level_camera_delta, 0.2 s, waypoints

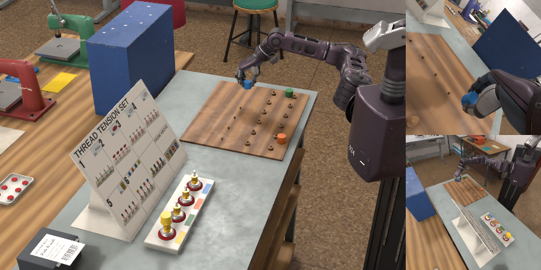R 145 1029 1830, 0 100 1, -100 -1 9, 22, tips 13 21 104, 18 54 105, 3 56 105, -11 48 102, -23 50 92. Base. Camera 1127, -1 57 82, 100 2 0

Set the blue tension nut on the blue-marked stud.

R480496446500493499485t502513497i499491497m500495498r500500500l500501500 B500500500
